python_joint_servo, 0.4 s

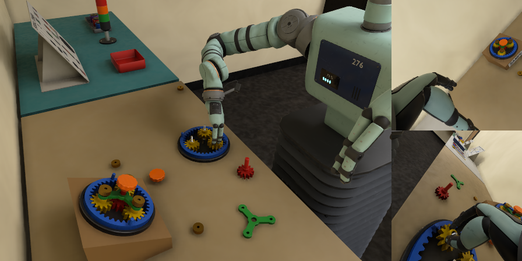R joints 38 62 -39 128 89 -71 18, 387 -143 46, 2 1 -100, 44 90 2, 11, tips 13 26 104, 18 49 105, 3 50 105. L joints 87 94 -41 109 127 -109 75, 452 332 374, 0 0 -100, -100 0 0, 81, tips 13 10 103, 18 -89 104, 3 -90 105. Torso joints 265. Base. Camera 765 490 620, -35 -72 -60, -90 44 0
right.servo_j([0.663, 1.090, -0.686, 2.239, 1.547, -1.235, 0.323])
right.gripper.move(0.011)
right.move_thumb(0.013, 0.026, 0.104)
right.move_index(0.018, 0.049, 0.105)
right.move_middle(0.003, 0.050, 0.105)
left.servo_j([1.512, 1.637, -0.714, 1.902, 2.223, -1.896, 1.305])
left.gripper.move(0.081)
left.move_thumb(0.013, 0.010, 0.103)
left.move_index(0.018, -0.089, 0.104)
left.move_middle(0.003, -0.090, 0.105)
torso.move(0.265)
base.move(0.000, 0.000, 0.000)

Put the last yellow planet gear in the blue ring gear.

right.servo_j([0.644, 1.075, -0.696, 2.226, 1.519, -1.222, 0.306])
right.gripper.move(0.000)
right.move_thumb(0.013, 0.038, 0.101)
right.move_index(0.018, 0.044, 0.103)
right.move_middle(0.004, 0.043, 0.103)
